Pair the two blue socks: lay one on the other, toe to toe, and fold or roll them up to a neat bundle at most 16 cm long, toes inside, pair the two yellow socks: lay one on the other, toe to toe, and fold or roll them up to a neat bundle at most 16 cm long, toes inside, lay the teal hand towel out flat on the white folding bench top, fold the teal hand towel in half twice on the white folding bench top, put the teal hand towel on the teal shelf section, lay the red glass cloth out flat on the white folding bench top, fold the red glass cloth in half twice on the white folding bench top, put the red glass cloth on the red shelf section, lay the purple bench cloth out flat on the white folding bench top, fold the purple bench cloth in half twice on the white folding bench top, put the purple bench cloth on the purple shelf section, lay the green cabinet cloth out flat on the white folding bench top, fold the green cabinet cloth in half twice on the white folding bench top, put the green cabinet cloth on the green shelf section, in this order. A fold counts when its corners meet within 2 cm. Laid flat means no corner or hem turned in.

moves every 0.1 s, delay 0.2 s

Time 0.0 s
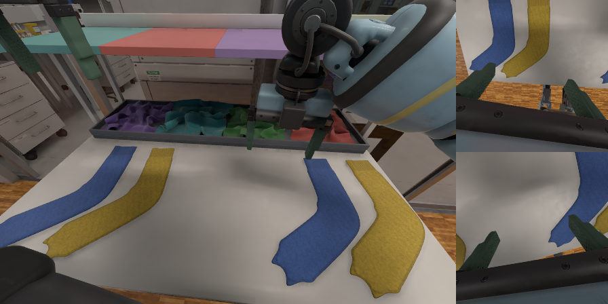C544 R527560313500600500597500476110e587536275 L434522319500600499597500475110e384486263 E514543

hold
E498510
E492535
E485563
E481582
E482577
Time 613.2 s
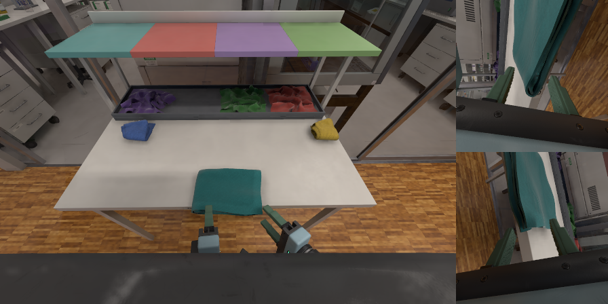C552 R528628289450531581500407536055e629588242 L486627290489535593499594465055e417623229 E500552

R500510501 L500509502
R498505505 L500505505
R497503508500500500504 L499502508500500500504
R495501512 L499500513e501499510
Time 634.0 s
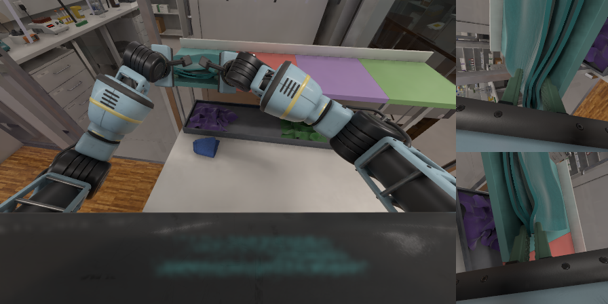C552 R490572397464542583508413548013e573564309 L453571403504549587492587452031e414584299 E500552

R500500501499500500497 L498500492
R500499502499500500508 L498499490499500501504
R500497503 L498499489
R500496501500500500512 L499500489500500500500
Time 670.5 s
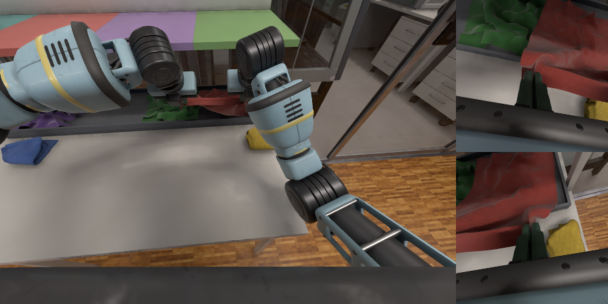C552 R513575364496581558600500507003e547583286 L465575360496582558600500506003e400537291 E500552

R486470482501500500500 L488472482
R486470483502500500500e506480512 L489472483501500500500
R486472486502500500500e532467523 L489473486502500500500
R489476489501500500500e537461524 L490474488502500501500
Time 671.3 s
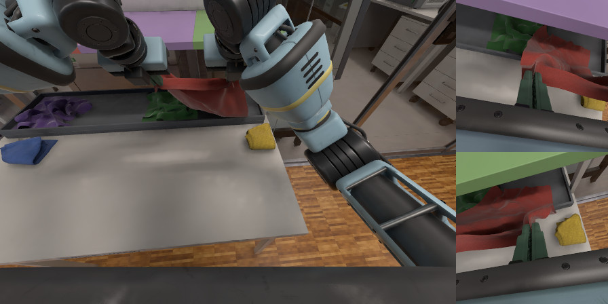C552 R502551352497577563600499506003e554565296 L455552348496578562600500506003e389528284 E500552

R486470493503499500500e497470504 L487470493504500500500
R488476494503500501500e497475503 L488475494503500500500
R491481495503500501500e498481501 L491481496502500500500
R495488497e499487501 L495488498
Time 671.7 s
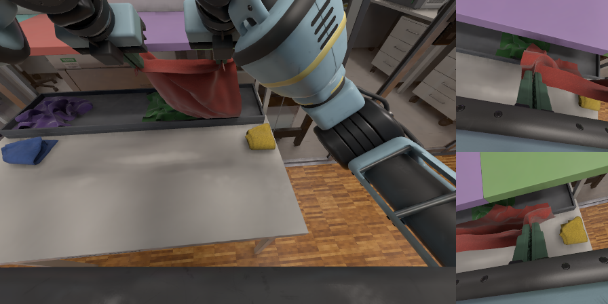C552 R496539349496575567600500507003e555551299 L450539345496575566600500507003e385523280 E500552

R498494499 L498495499501500500500
hold
hold
hold
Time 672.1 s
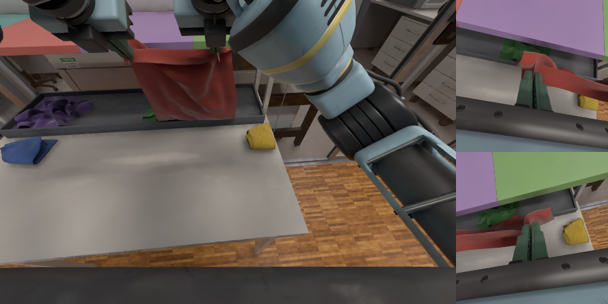C552 R494534348495573568600500507003e554544299 L448534344496574568600500507003e384521278 E500552

hold
hold
hold
R500495499501500500500e499497499 L500495500e503505504
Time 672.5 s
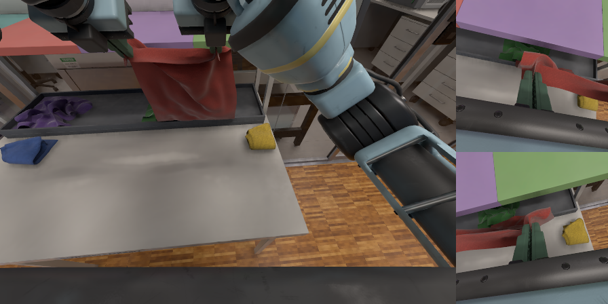C552 R494534348495573568600500507003e554544299 L448534344496573568600500507003e384521278 E500552

R500486498e497490497 L500485499501500501500e507510509
R500476498e496482495 L500477499e510508511
R500472499e494478494 L500473499501500500500e512503510
R500474500e492481494 L500474500e513502508
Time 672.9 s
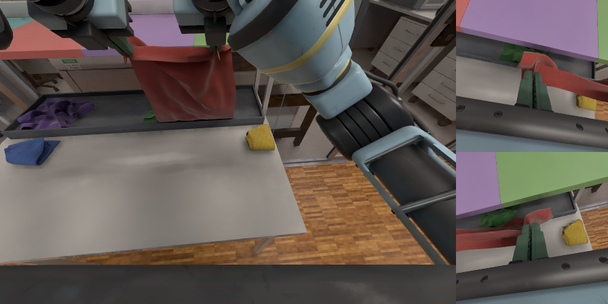C552 R494533349495572569600500507003e553546300 L448533345495573568600500506003e385527281 E500552

R500478500e491486493 L500478501e515502508
R500487501e493491492 L500487501e513504505
R500497502e496497493 L500497502499499500500e512509503
R500503502 L500503502e508510502
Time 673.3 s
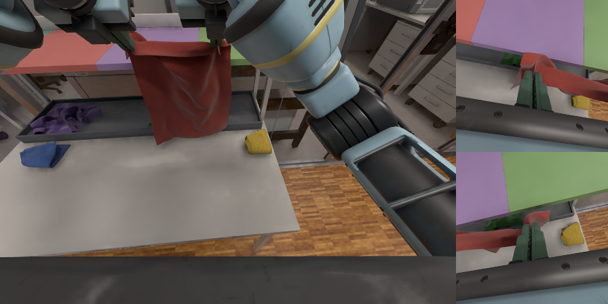C552 R494533353495573569600500507003e550548301 L448533349496573569600500506003e390538289 E500552

Le504507502
hold
hold
hold
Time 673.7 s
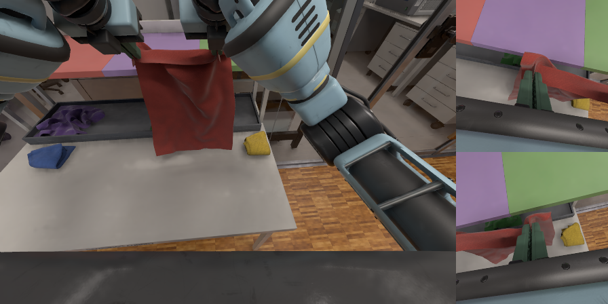C552 R494537355495573568600500507003e549552301 L448538351495574568600500507003e394545291 E500552

hold
hold
hold
hold
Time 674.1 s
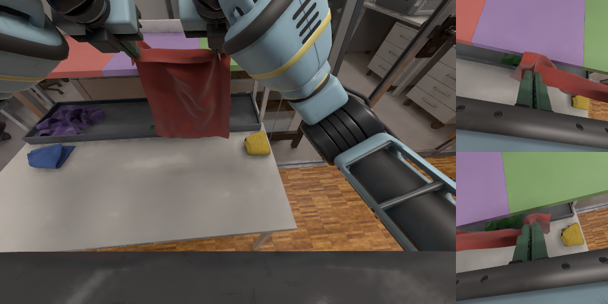C552 R494537355495573569600500507003e549551301 L448537351495573568600500507003e394545291 E500552

hold
hold
hold
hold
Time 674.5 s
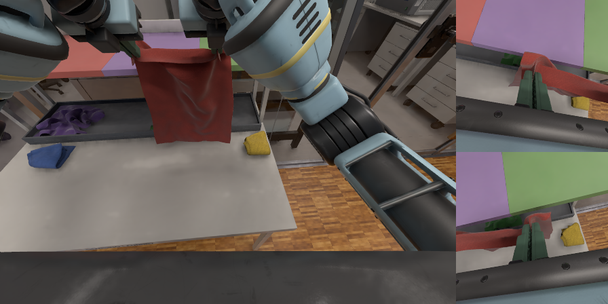C552 R494537355495573569600500507003e549551301 L448537351495573568600500507003e394545291 E500552

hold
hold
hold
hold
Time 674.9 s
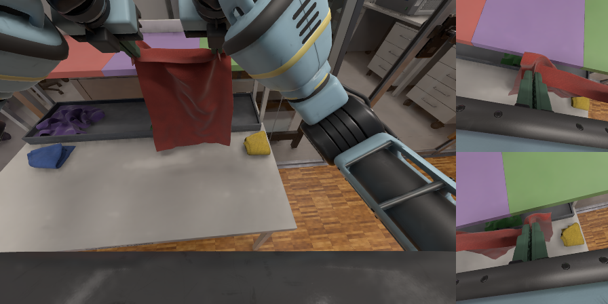C552 R494537355495573569600500507003e549551301 L448537351495573568600500507003e394545291 E500552

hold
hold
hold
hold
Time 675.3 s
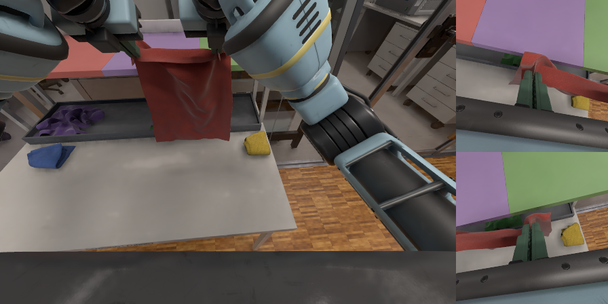C552 R494537355495573569600500507003e549551301 L448537351495573568600500507003e394545291 E500552

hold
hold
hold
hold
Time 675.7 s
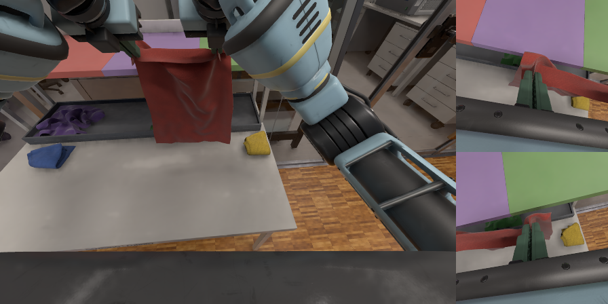C552 R494537355495573569600500507003e549551301 L448537351495573568600500507003e394545291 E500552

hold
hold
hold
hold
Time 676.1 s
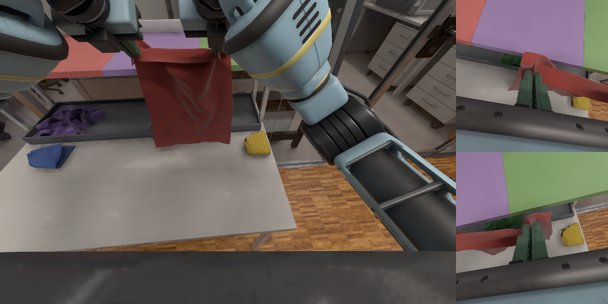C552 R494537355495573569600500507003e549551301 L448537351495573568600500507003e394545291 E500552

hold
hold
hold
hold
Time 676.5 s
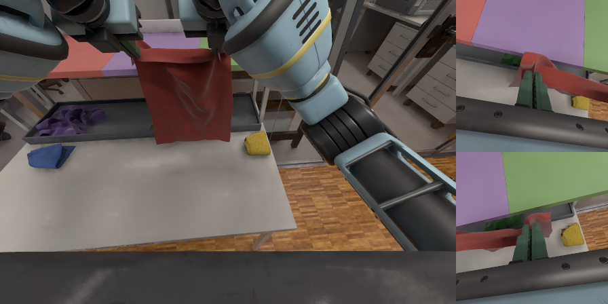C552 R494537355495573569600500507003e549551301 L448537351495573568600500507003e394545291 E500552

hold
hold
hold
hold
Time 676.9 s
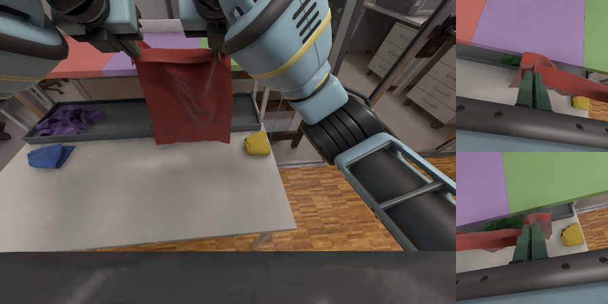C552 R494537355495573569600500507003e549551301 L448537351495573568600500507003e394545291 E500552

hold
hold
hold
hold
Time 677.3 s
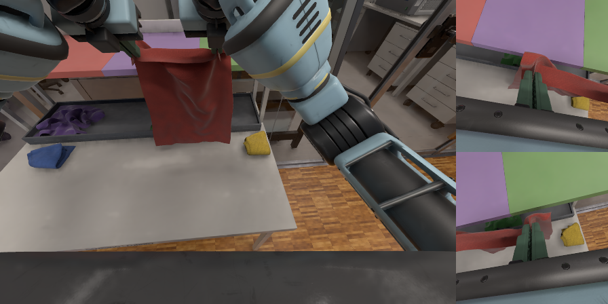C552 R494537355495573569600500507003e549551301 L448537351495573568600500507003e394545291 E500552

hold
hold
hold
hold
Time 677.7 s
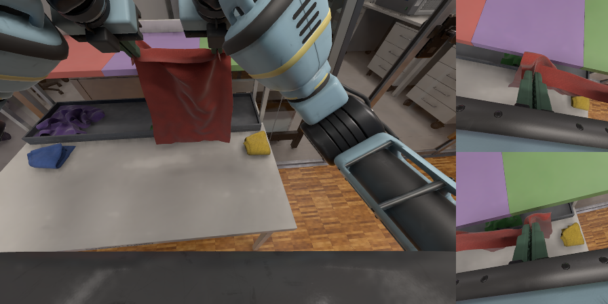C552 R494537355495573569600500507003e549551301 L448537351495573568600500507003e394545291 E500552

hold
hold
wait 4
B499502500
B498505501
